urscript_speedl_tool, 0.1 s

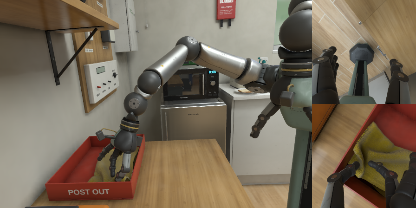R -153 364 534, -34 91 -25, -55 2 83, 20, tips 0 -20 145, 23 102 129, 0 18 147, -23 102 130. L 289 213 402, 0 100 0, -67 0 74, 126, tips 0 76 145, 23 -74 147, 0 -74 147, -23 -74 147. Camera 414, -2 26 97, 100 7 0

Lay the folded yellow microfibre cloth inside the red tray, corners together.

speedl(in_tool([0.025, 0.031, -0.077, 0.00, 0.00, 0.00]), a=5) # right
rq_move(205) # right
set_thumb([0.000, 0.000, 0.000]) # right
set_index([0.000, 0.000, 0.000]) # right
set_middle([0.000, 0.000, 0.000]) # right
set_ring([0.000, 0.000, 0.000]) # right
speedl(in_tool([0.000, 0.000, 0.000, 0.00, 0.00, 0.00]), a=5) # left
rq_move(0) # left
set_thumb([0.000, 0.000, 0.000]) # left
set_index([0.000, 0.000, 0.000]) # left
set_middle([0.000, 0.000, 0.000]) # left
set_ring([0.000, 0.000, 0.000]) # left
